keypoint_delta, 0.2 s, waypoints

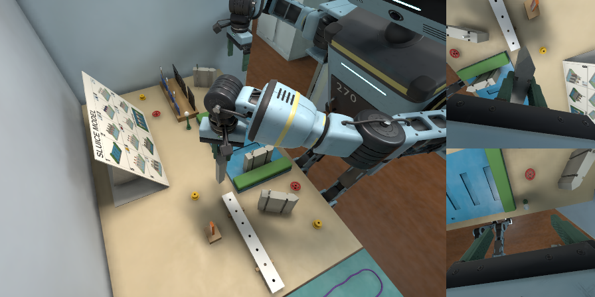R 63 521 851, -1 100 -1, -44 1 90, 110. L 5 529 384, -1 100 0, -99 -1 15, 26. Base. Camera 757, 1 79 61, 100 -1 0

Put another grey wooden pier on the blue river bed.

R499500498502500503503499503 L506501552527500487474500516 B500501500
